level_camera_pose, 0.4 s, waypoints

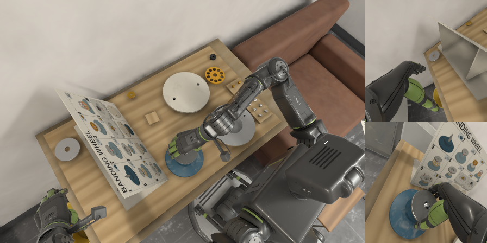R 74 814 231, -1 100 0, -96 -1 -29, 87, tips 15 -4 124, 21 99 125, 4 97 125, -13 93 122, -28 94 107. L -258 685 24, 1 100 1, 64 0 -77, 96, tips 15 12 123, 21 -106 124, 4 -106 125, -13 -107 122, -28 -104 102. Base. Camera 904, 7 91 41, 100 -8 0
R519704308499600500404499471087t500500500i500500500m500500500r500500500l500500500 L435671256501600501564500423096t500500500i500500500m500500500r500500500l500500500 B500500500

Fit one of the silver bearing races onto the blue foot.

R519704307499600500404499471072t499526501i498484502m500493500r501496500l500501500 L436671256501600501564500423096
